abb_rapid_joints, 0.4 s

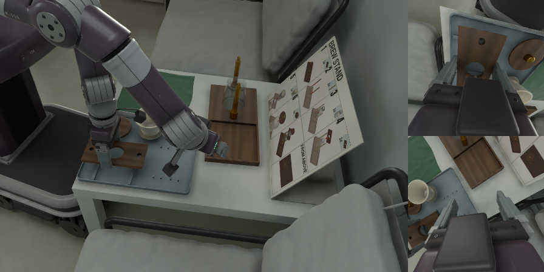R joints 2 63 18 57 49 50 -120, 589 -78 159, 8 58 -81, 99 -13 0, 92. L joints -48 47 48 61 0 24 -118, 337 -123 62, 0 0 -100, -24 97 0, 80. Torso joints 483. Base. Camera 743 -652 844, -18 65 -74, 94 34 6
T_ROB_R: MoveAbsJ [2.0,63.0,18.2,56.5,49.4,50.5,-120.0], vmax, fine, tool0;
T_ROB_R: g_MoveTo 91.5;
T_ROB_L: MoveAbsJ [-48.4,46.6,47.6,61.3,0.1,24.1,-117.7], vmax, fine, tool0;
T_ROB_L: g_MoveTo 79.5;
Set_torso [482.6];
Set_base [0.0,0.0,0.0];

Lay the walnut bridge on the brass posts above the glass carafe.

T_ROB_R: MoveAbsJ [2.0,63.0,18.2,56.5,49.4,50.4,-120.0], vmax, fine, tool0;
T_ROB_L: MoveAbsJ [-42.7,36.6,48.4,68.3,-0.5,26.8,-113.0], vmax, fine, tool0;
T_ROB_L: g_MoveTo 69.5;
